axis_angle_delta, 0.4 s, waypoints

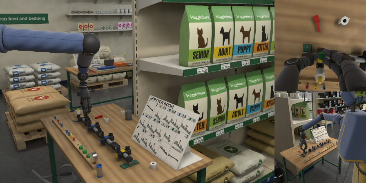R 655 -529 937, 0 0 -100, -69 -73 0, 11, tips 0 -17 176, 15 16 177, -15 17 178. Base. Camera -946 -1317 1584, 93 23 -28, 24 -97 -1

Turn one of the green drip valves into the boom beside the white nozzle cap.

position: -0.1 0.0 -0.2; rotation: 0.86 -0.25 0.45 0.1; gripper: 0.0; thumb: 0.0 1.6 -0.7; index: 0.0 -1.3 -0.5; middle: 0.0 -1.5 -0.5
base: 0.0 0.0 0.0
